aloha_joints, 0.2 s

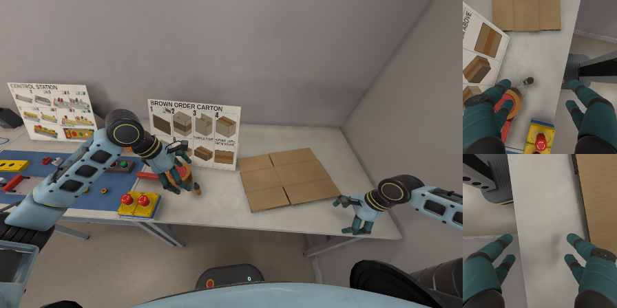R joints 81 108 -115 118 82 -59 23, 271 -448 896, 0 10 -99, 97 -22 -3, 81, tips 19 -49 131, 19 48 131, -19 49 131, -19 -49 131. L joints 45 44 -41 119 78 -98 62, 415 119 1056, 1 -34 -94, -100 -4 1, 87, tips 19 52 132, 19 -52 132, -19 -52 132, -19 52 132. Torso joints 789. Base. Head -6 50. Camera 129 -10 1485, 64 -7 -77, -10 -99 0
[0.786, 0.773, -0.722, 2.076, 1.368, -1.706, 1.077, 0.78, 0.019, 0.052, 0.132, 0.019, -0.052, 0.132, -0.019, -0.052, 0.132, -0.019, 0.052, 0.132, 1.422, 1.878, -2.002, 2.063, 1.433, -1.030, 0.409, 0.72, 0.019, -0.049, 0.131, 0.019, 0.048, 0.131, -0.019, 0.049, 0.131, -0.019, -0.049, 0.131, 0.789, 0.000, 0.000, 0.000, -0.105, 0.872]

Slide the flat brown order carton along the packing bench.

[0.767, 0.627, -0.898, 2.071, 1.162, -1.672, 1.218, 0.63, 0.019, 0.041, 0.132, 0.019, -0.036, 0.131, -0.019, -0.036, 0.131, -0.019, 0.035, 0.132, 1.457, 1.722, -1.975, 1.830, 1.639, -1.058, 0.151, 0.73, 0.019, -0.049, 0.131, 0.019, 0.048, 0.131, -0.019, 0.048, 0.131, -0.019, -0.049, 0.131, 0.789, 0.000, 0.000, -0.001, -0.104, 0.871]
